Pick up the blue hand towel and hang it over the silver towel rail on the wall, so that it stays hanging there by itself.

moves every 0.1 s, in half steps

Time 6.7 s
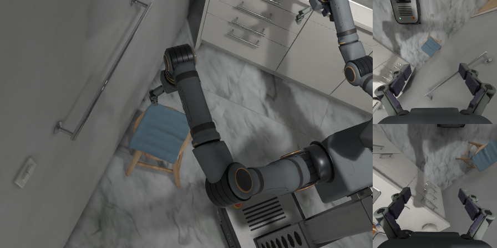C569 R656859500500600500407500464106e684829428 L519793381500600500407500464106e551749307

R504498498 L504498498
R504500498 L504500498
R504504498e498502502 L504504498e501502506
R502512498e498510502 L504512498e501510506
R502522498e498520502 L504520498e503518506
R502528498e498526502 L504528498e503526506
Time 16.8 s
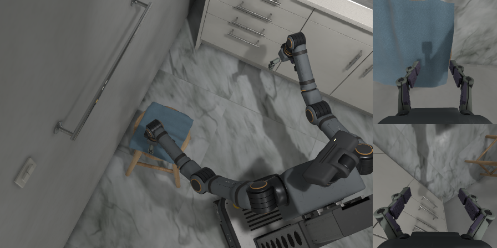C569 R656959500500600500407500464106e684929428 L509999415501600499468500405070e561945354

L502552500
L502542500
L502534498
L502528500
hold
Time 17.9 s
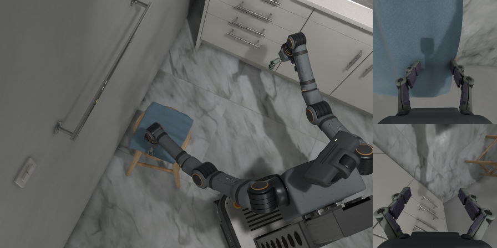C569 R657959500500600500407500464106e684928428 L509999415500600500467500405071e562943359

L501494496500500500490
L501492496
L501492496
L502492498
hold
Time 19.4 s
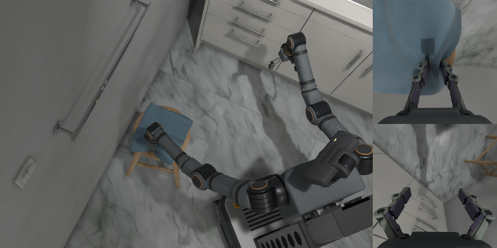C569 R656959500500600500407500464106e684929428 L509999415500600500467500405030e562944358

hold
L504500498500500500490
L504500498500500500490
L502500498500500500490
hold
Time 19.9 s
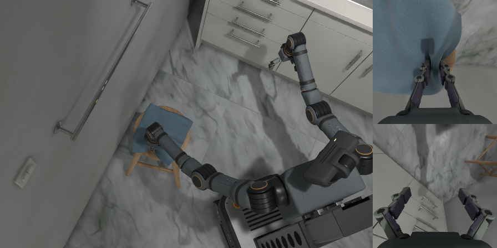C569 R656959500500600500407500464106e684929428 L509999415500600500467500405020e562944358

hold
hold
L504500498500500500492
L504502498500500500492
L504502498500500500494
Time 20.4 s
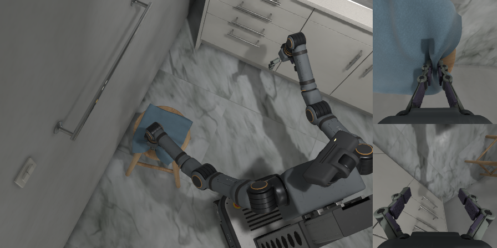C569 R656959500500600500407500464106e684928428 L509999415500600500467500405012e562944358

L501502496500500500494
L501502496500500500494
L501502496500498500495
L504498498
L504484498
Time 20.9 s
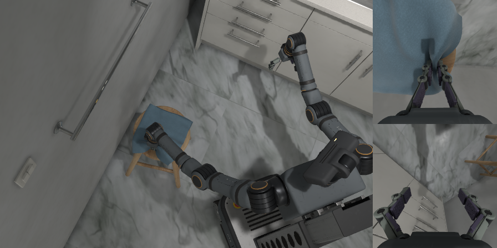C569 R656959500500600500407500464106e684928428 L509999415500600500468500405011e562944358

L502464498
L498434500502496504500
L497410504505492505500
L495388507507486507500
L493376509511482509500
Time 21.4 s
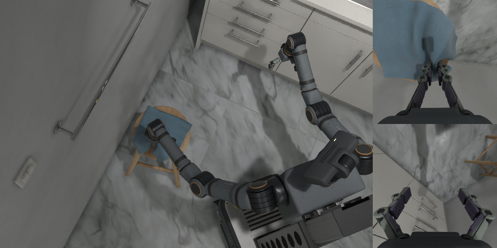C569 R656959500500600500407500464106e684928428 L508999416496600503473502404011e561947350

L491368511513480510500
L491366511516480512500
L492364513516480512500
L491364511516478512500
L491364511518478514500
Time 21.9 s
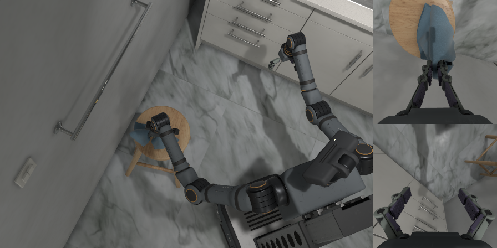C569 R656959500500600500407500464106e684928428 L506981418485598513486511402010e555944343

L489364511518478514500
L489364511520478514500
L489364509520478514500
L491364507520478516500
L491366507522478515500
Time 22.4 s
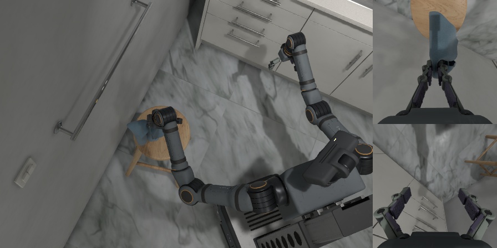C569 R656959500500600500407500464106e684928428 L504952421472593524500525403010e549937340

L491366505522478515500
L490366503524478515500
L490364501524478515500
L490364499526478517500
L490364499526478517500
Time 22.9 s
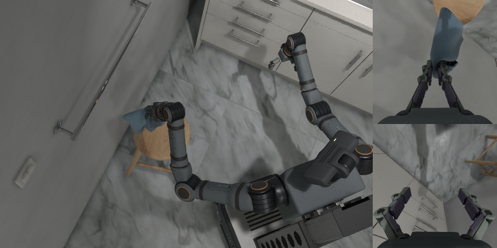C569 R656959500500600500407500464106e684928428 L501923421457584534511542410010e544929343

L490366497526478517500
L491366495528480515500
L491366493528480517500
L491364491530480516500
L491364489532480516500
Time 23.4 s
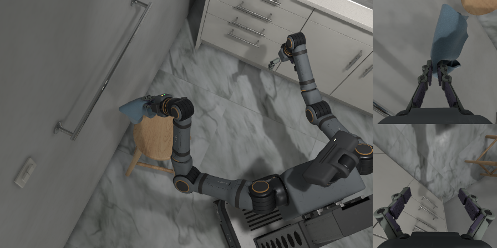C569 R656959500500600500407500464106e684929428 L499894420443570542518561423010e542921350

L493364489532480516500
L492366487532480516500
L492364487535480518500
L492364485535480518500
L492364485535482518500
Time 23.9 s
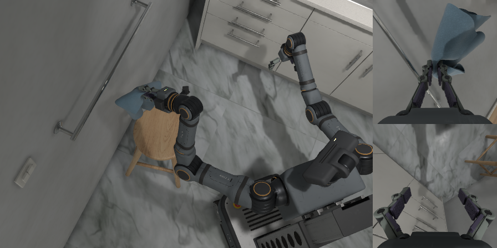C569 R656959500500600500407500464106e684929428 L496865418429552548520580443010e542912359

L494366483534482516500
L494364483534482516500
L493364481534480516500
L495364480534480516500
L495364478535480518500
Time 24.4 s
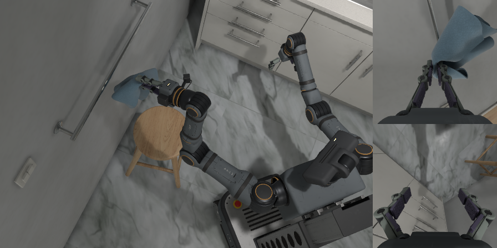C569 R656959500500600500407500464106e684929428 L494836414418533548518593467010e546898371

L497364476535482518500
L497366476532482516500
L499374476532482516500
L501386478528484515500
L502410484524488511500
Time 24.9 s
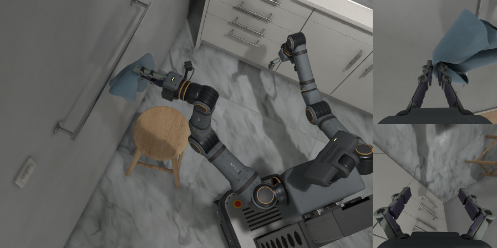C569 R656959500500600500407500464106e684929428 L493810409410514542511599490010e553883378

L502436488517490508500
L503464494
hold
hold
L502498498502500502500
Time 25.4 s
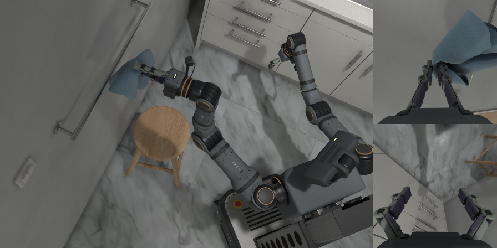C569 R656959500500600500407500464106e684929428 L493804408409510540509600496010e556878379

hold
hold
hold
hold
hold
